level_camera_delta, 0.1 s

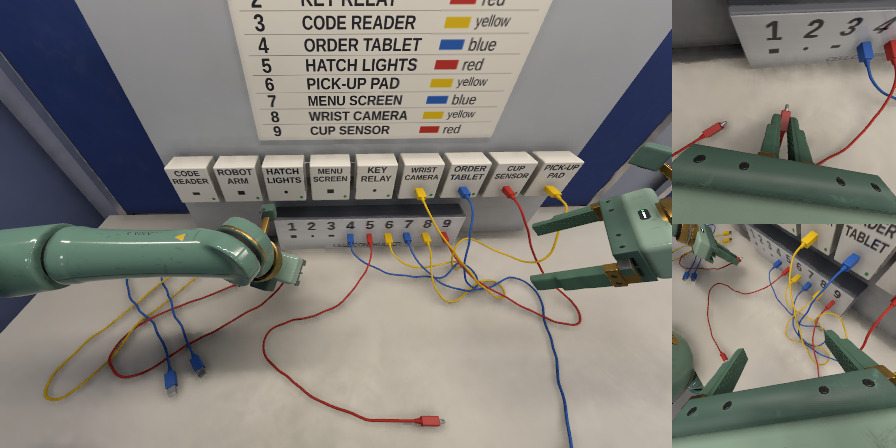R 307 287 236, -55 77 32, 51 0 86, 108. L -102 441 313, 14 87 47, 95 1 -31, 11. Base. Head -3 44. Camera 499, 0 70 72, 100 0 0

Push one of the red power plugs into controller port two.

R500500500 L520497509500483500489 B500500500
